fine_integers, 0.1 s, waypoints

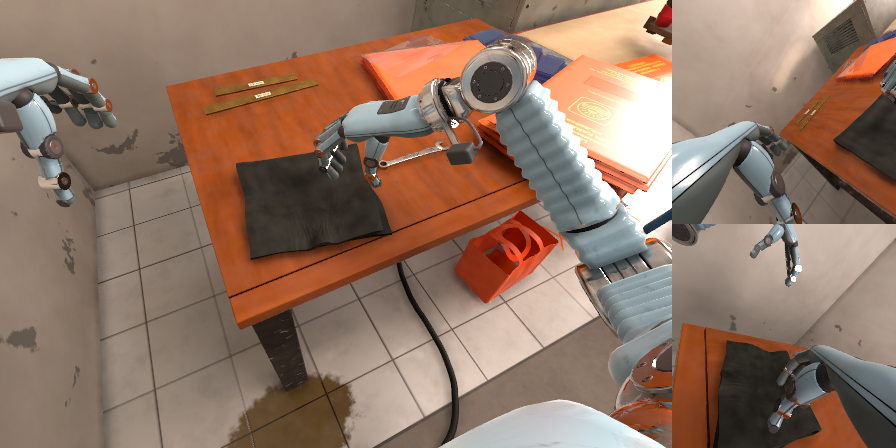R 518 -232 96, -3 -2 -100, 74 67 -4, 52, tips 16 55 128, 25 124 127, 7 123 127, -11 124 123, -28 127 106. L 570 102 222, 0 0 -100, -95 31 0, 108, tips 16 -23 126, 25 -155 127, 7 -155 127, -11 -156 122, -28 -156 103. Camera 168 -32 476, 56 -26 -79, -43 -90 0
51794,-23221,9582,-12642,-28564,503,5244,1620,5451,12766,2506,12356,12706,662,12335,12714,-1124,12409,12250,-2772,12661,10635,57008,10175,22221,-18486,25379,-47,10800,1611,-2288,12635,2490,-15523,12732,653,-15512,12730,-1138,-15583,12245,-2797,-15571,10313

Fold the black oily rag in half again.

52092,-23977,9185,-11494,-29021,470,5267,1616,5517,12789,2503,12360,12700,612,12341,12794,-1119,12429,12282,-2766,12680,10630,57025,10145,22144,-18503,25386,-47,10800,1611,-2288,12635,2490,-15524,12731,653,-15511,12730,-1138,-15582,12246,-2797,-15570,10314
